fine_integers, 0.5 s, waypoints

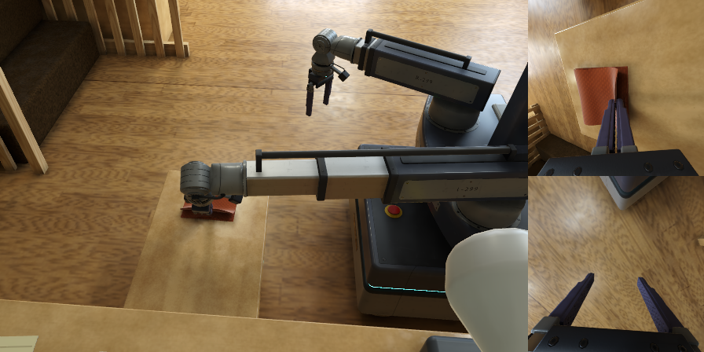R 414 -363 304, 1 0 -100, 64 77 1, 80. L 701 136 329, 4 -44 -90, 1 90 -44, 2. Camera 508 859 1186, 5 -70 -71, -100 -8 0
41418,-36298,30420,10755,29479,71,8000,70107,13632,32875,-29,30248,-7024,221

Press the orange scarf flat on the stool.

41418,-36308,30423,10753,29478,70,8000,70137,14919,33187,-57,30219,-7383,2220
